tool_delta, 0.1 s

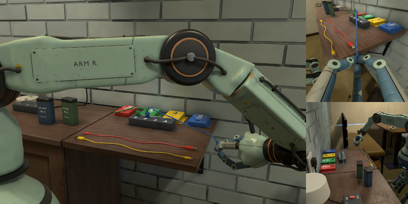R 200 330 705, -59 34 73, 78 47 41, 5, tips 0 -8 146, 8 5 146, -12 8 144. Base. Camera 1159, 0 26 97, 100 -1 0

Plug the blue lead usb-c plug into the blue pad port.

R500500500500500500495t501508496i492490494m500499500
